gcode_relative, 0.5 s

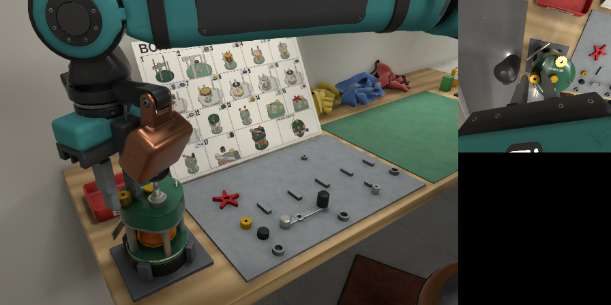R 827 349 138, 0 0 -100, -28 -96 0, 26. Camera 579 667 409, 26 -83 -49, -96 -29 -2

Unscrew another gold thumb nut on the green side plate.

G91 G1 X-0.1 Y-0.7 Z0.5 A-0.2 B0.0 C-59.2 S25.5
